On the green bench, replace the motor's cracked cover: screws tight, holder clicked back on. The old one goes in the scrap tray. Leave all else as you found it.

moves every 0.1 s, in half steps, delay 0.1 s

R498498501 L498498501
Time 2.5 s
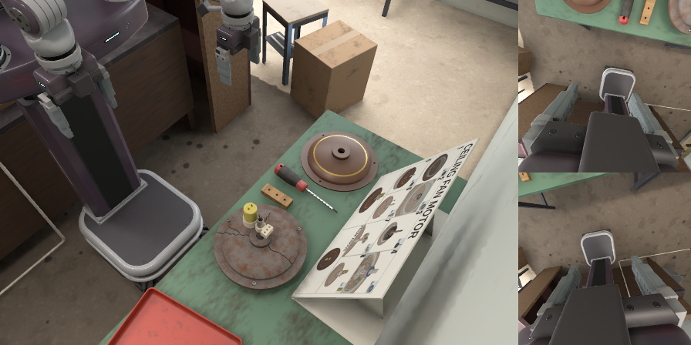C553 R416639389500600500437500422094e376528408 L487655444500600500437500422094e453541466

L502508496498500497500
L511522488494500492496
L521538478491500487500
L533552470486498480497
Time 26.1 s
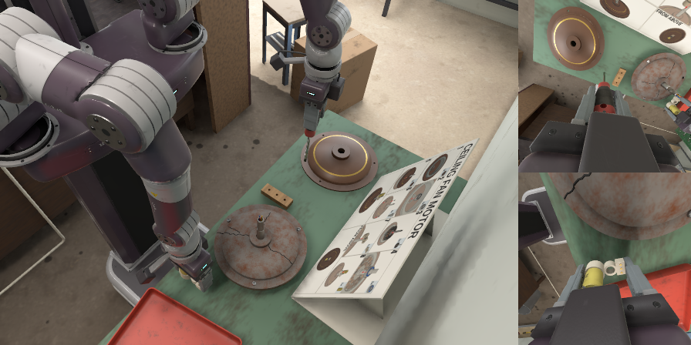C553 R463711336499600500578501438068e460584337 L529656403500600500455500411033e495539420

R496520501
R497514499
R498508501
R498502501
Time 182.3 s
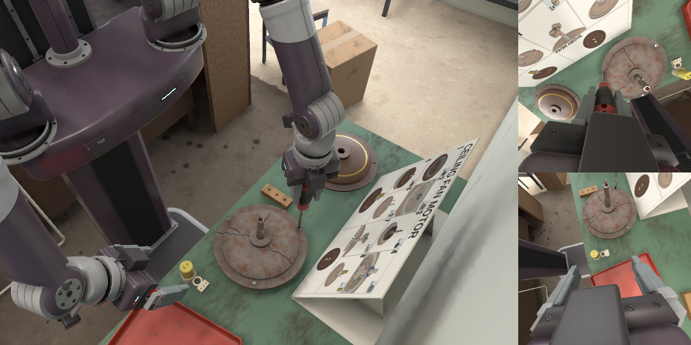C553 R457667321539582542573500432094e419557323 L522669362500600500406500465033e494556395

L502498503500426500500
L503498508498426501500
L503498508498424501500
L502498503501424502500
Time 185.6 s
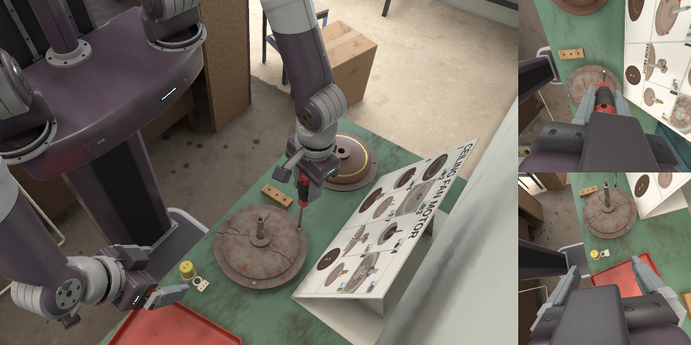C553 R457667321539582542573500432094e419557323 L523667364500600500547500412033e494555396

L502498499500576500500
L499498498500576500500
L498498497500576500500
L496498498500576500500
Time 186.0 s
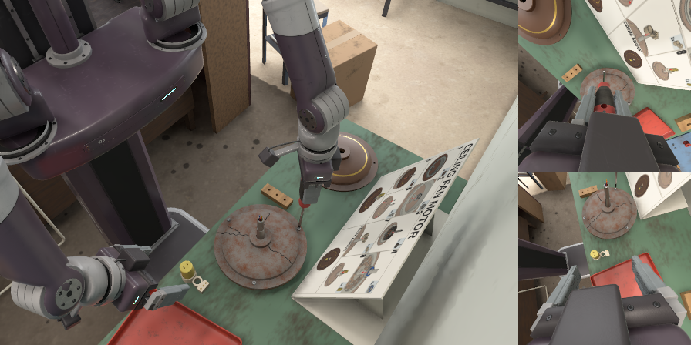C553 R457667321539582542573500432094e419557323 L524667363500600500493500400033e494555396

L497498499500576500500
L497498499500576500500
L497498499500574500500
L496498498500574500500
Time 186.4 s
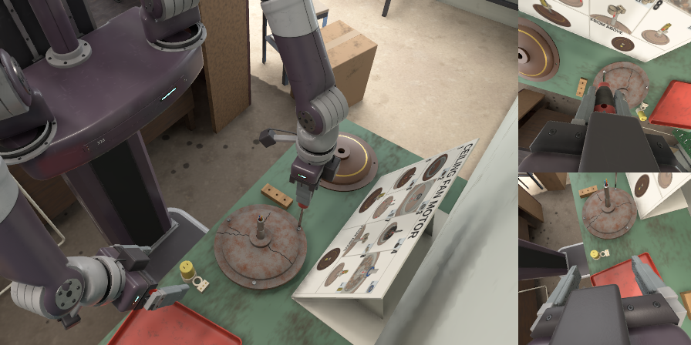C553 R457667321539582542573500432094e419557323 L523667362500600500441500420033e494555395

L496498498500576500500
L496498501500576500500
L496498501500576500500
L495498503500576500500
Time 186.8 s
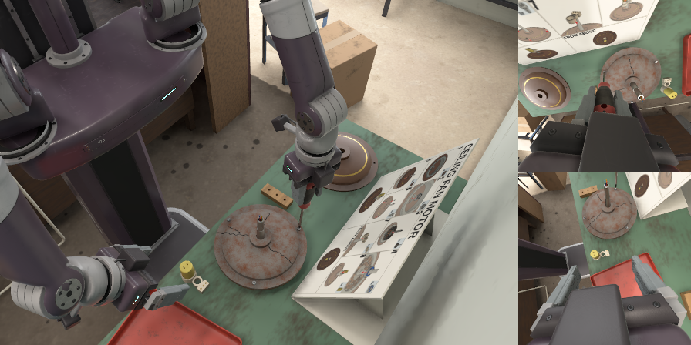C553 R457667321539582542573500432094e419557323 L523667362500600500407500463033e493555395

L495498503500576500500
L494498502500576500500
L494498502500576500500
L495498503500576500500
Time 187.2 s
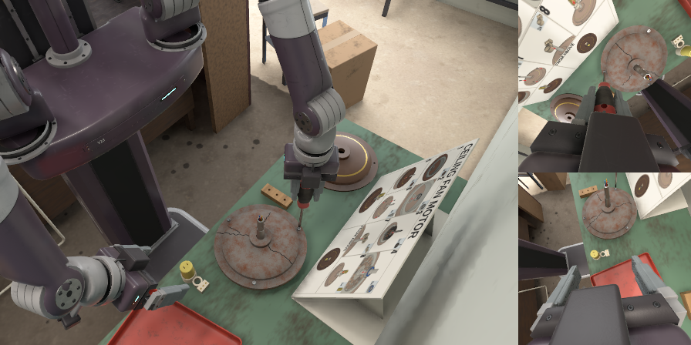C553 R457667321539582542573500432094e419557323 L522667362500600500402500519033e493555395

L495498503500576500500
L492498506499576498500
L493498507499576498500
L499496506500574500500
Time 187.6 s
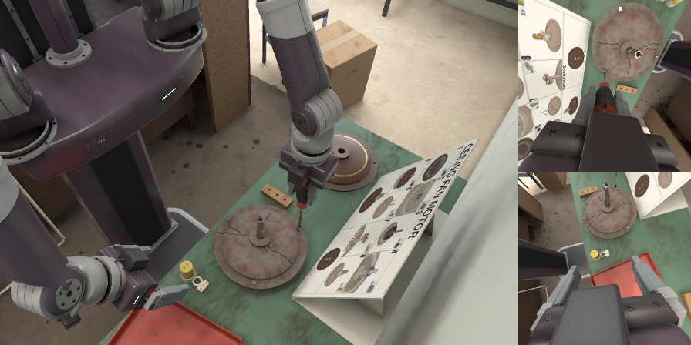C553 R457667321539582542573500432094e419557323 L521667362500600500427500569033e492555395

L499496506500560500500
L499498503500544500500
L499504503500524500500
L499508503
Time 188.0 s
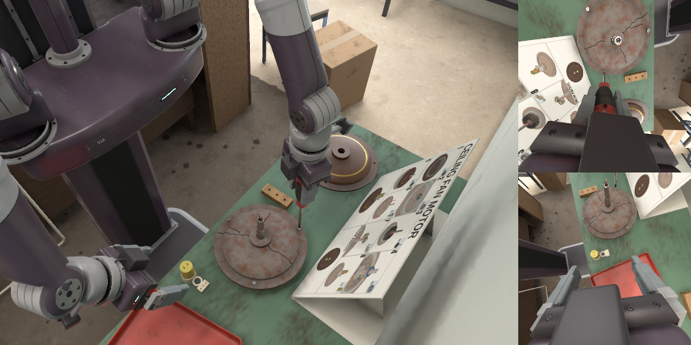C553 R457667321539582542573500432094e419558323 L521667363500600500460500592033e493555395

L498510501
L498508501500498500500
L500504500500484500500
L498502501499466498500
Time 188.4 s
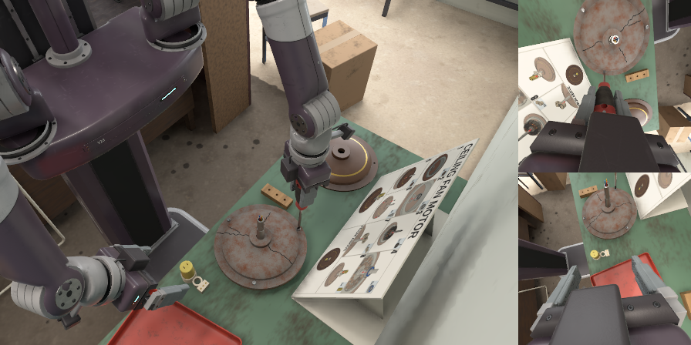C553 R457667321539582542573500432094e419557323 L521669363500600501460499592033e493556394

L500502500499446498500
L503502501498430501500
L506502501498424501500
L504502499500422500500
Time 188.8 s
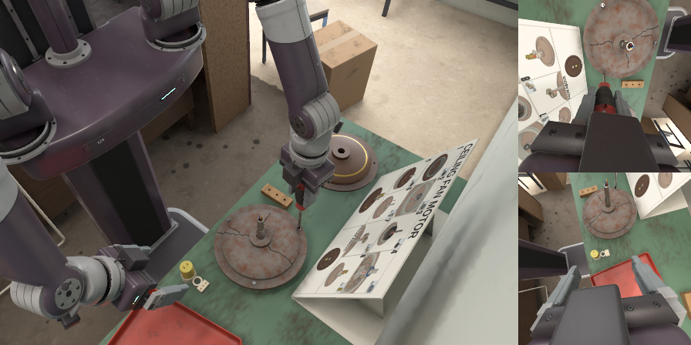C553 R457667321539582542573500432094e419558323 L521669362500600500426500567033e493556395

L501502502499422498500
L501502502499422498500
L504502499500420500500
L503502501500420500500
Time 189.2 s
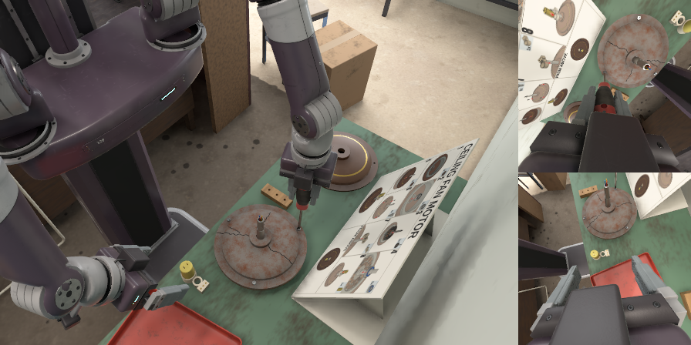C553 R457667321539582542573500432094e419558323 L522669362500600500401500516033e494557394

L504504502500420500500
L502504503499422498500
L502504506497422499500
L503504508497422499500
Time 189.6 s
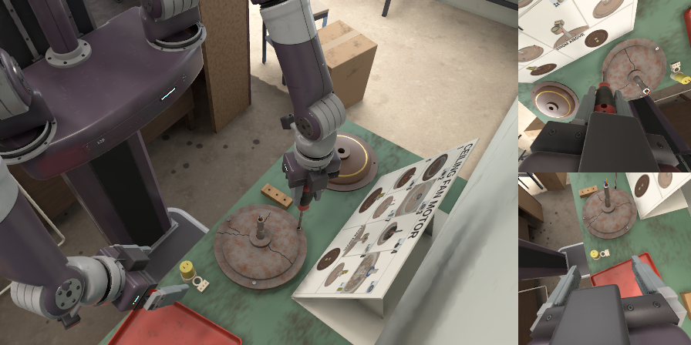C553 R457667321539582542573500432094e419558323 L522669362500600500408500460033e494557394

L505504507498420501500
L504504502501420502500
L502504506500420500500
L500504507499422498500
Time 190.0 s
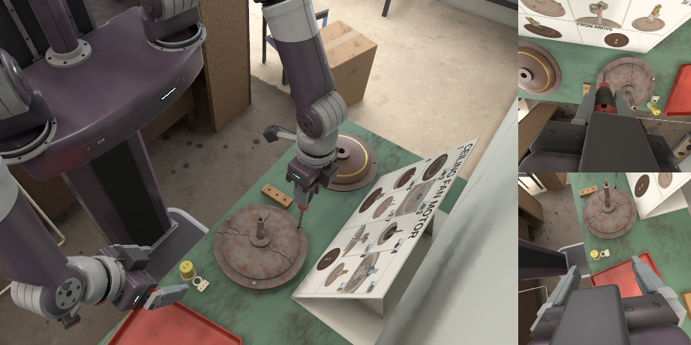C553 R457667321539582542573500432094e419558323 L524669362500600501445500416033e495557395

L500504507499422498500
L501504504500422500500
L501504509498420501500
L501504509498420501500
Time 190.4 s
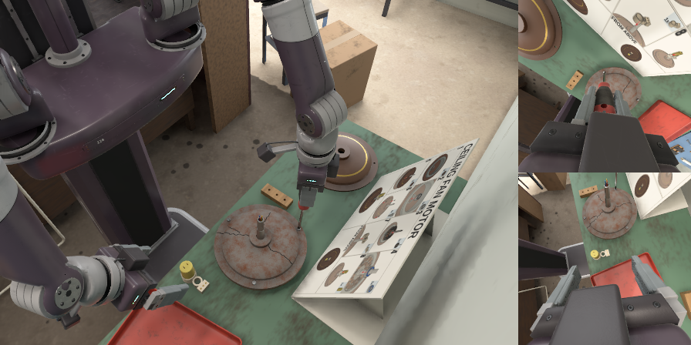C553 R457667321539582542573500432094e419558323 L524669363500600500499500400033e495557395

L499502506500420500500
L497502507500422500500
L495504506499422498500
L496504505500420500500
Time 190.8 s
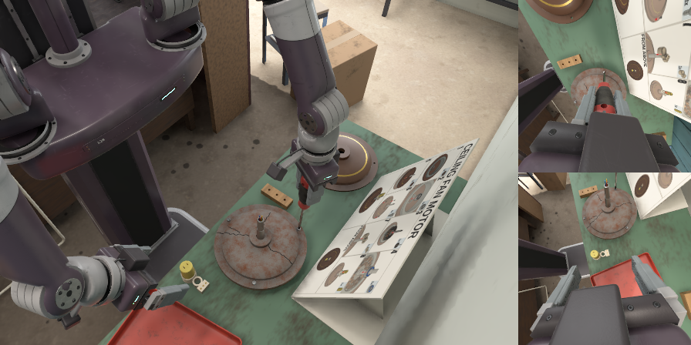C553 R457667321539582542573500432094e419558323 L524669364500600500554500416033e495556396

L496504505500422500500
L497504507498422501500
L497504507498420501500
L492504506499420498500
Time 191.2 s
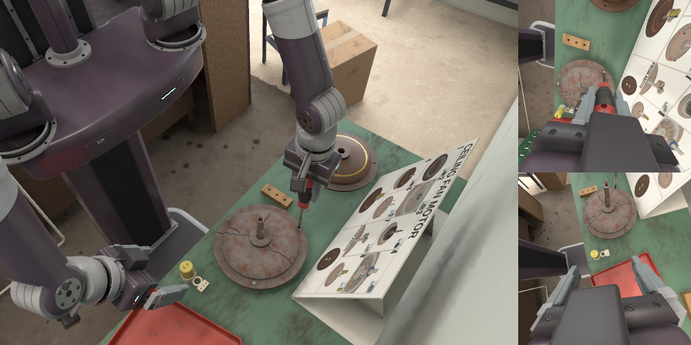C553 R457667321539582542573500432094e419558323 L523669365499600500591500458033e495556396

L492504506499422498500
L494502502500424500500
L497502499501436502500
L496502501500454500500
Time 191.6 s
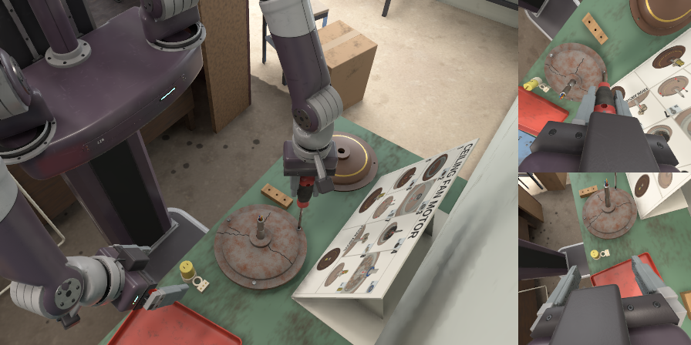C553 R457667321539582542573500432094e419558323 L522669365500600500599500513033e494556396

L497500502497476499500
L498496504
L501492502498498501500
L500488500
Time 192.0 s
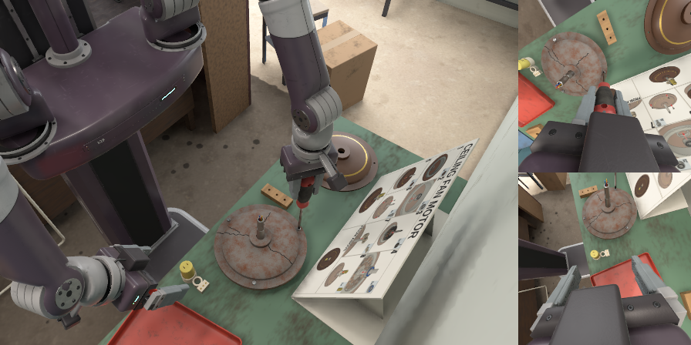C553 R457667321539582542573500432094e419558323 L522669365500600500596500528033e494555396

hold
hold
hold
hold
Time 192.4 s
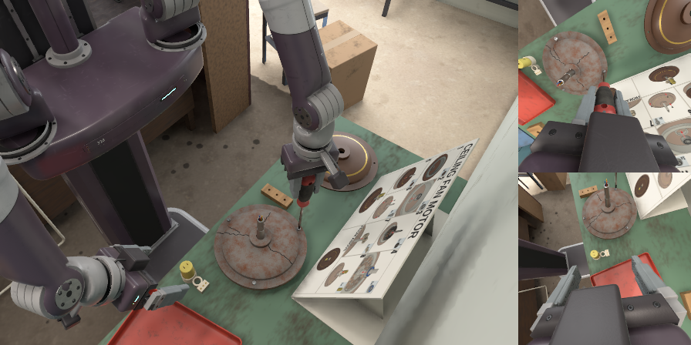C553 R457667321539582542573500432094e419557323 L522667365500600500596500528033e494554397

L501498502500516500500
L501498502500536500500
L503498501500556500500
L503498501500570500500
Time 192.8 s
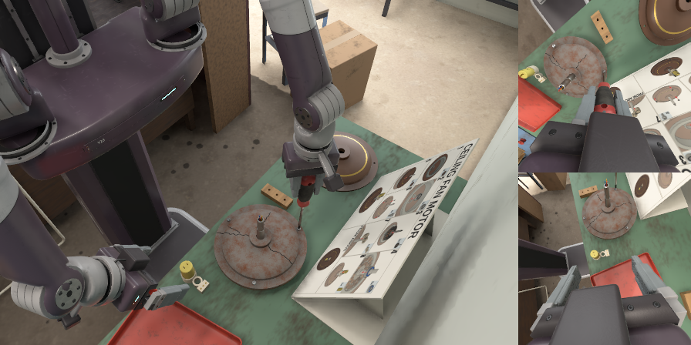C553 R457667321539582542573500432094e419557323 L522667365500600500600500504033e494555396

L504498499500578500500
L503498501499578498500
L503498501499578498500
L503498501500578500500
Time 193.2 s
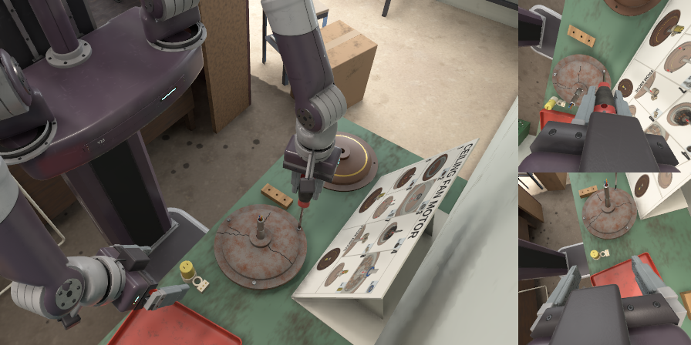C553 R457667321539582542573500432094e419557323 L523668365500600500586500449033e494555396

L503498501500580500500
L502498499500580500500
L501498497500578500500
L501498497500578500500
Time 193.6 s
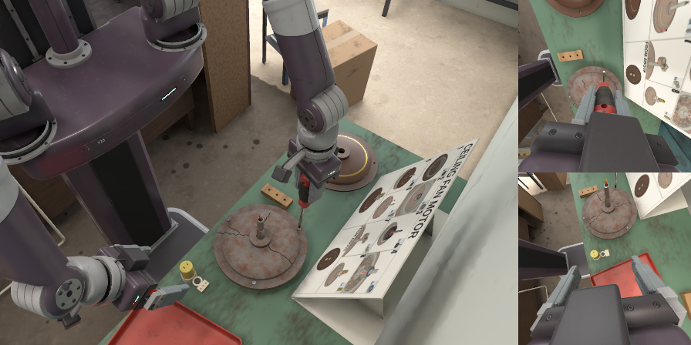C553 R457667321539582542573500432094e419557323 L524667364500600500543500410033e494555396

L501498497500580500500
L499498498500580500500
L499498498500580500500
L498498497500580500500
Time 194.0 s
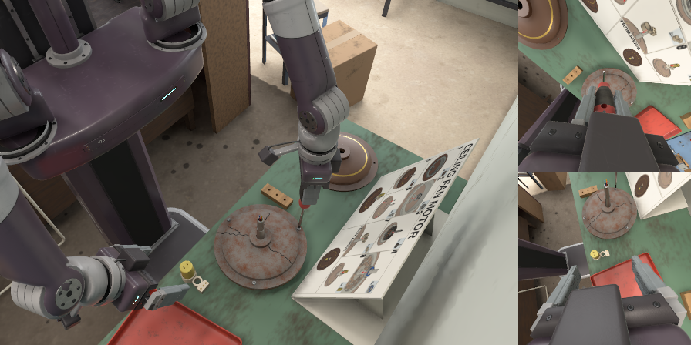C553 R457667321539582542573500432094e419557323 L524668363500600500485500401033e494556396

L496498498500578500500
L496498498500578500500
L494496499500580500500
L496496501500580500500
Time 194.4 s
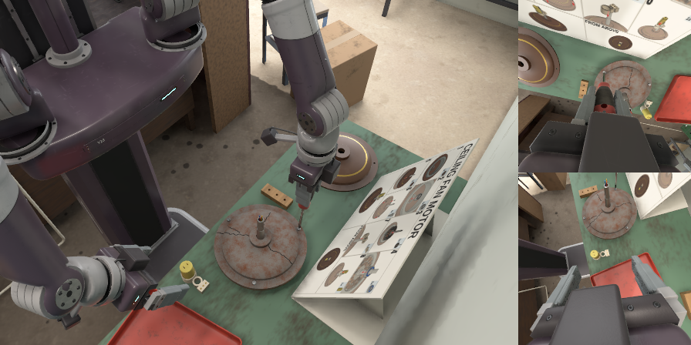C553 R457667321539582542573500432094e419557323 L523667362500600500433500426033e494556395

L494498502500578500500
L494498502500578500500
L496498501500580500500
L496498501500580500500
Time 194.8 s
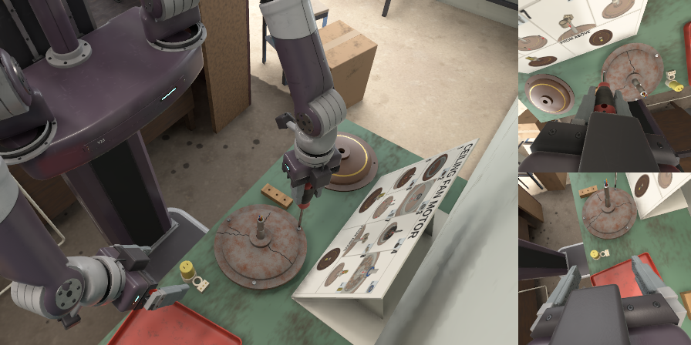C553 R457667321539582542573500432094e419557323 L522667362500600500403500475033e494556395

L496498501500580500500
L496498501500578500500
L495498503500578500500
L493498507499580498500
